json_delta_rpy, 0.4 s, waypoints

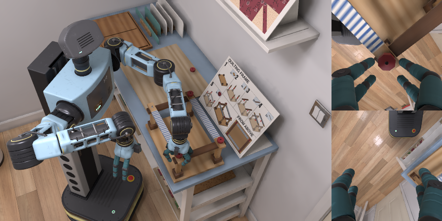R 360 -252 1137, 0 0 -100, 0 100 0, 112, tips 19 -66 131, 19 66 131, -19 66 131, -19 -66 131. L 504 -89 1009, 0 0 -100, 100 7 0, 42, tips 18 29 131, 19 -29 131, -19 -29 131, -19 28 131. Base. Camera 732 -858 2259, -23 61 -76, 93 36 1

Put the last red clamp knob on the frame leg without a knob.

{"right": {"position": {"x": 0.0, "y": 0.3, "z": 0.1}, "rotation": {"roll": -0.1, "pitch": 0.0, "yaw": 0.0}}, "left": {"position": {"x": 15.7, "y": 11.4, "z": -0.2}, "rotation": {"roll": -0.3, "pitch": 0.2, "yaw": 62.7}, "middle": {"middle_x": 0.0, "middle_y": -0.3, "middle_z": 0.0}, "ring": {"ring_x": 0.0, "ring_y": 0.3, "ring_z": 0.0}}, "base": {"forward": 0.1, "left": -0.1, "turn_left": 0.0}}
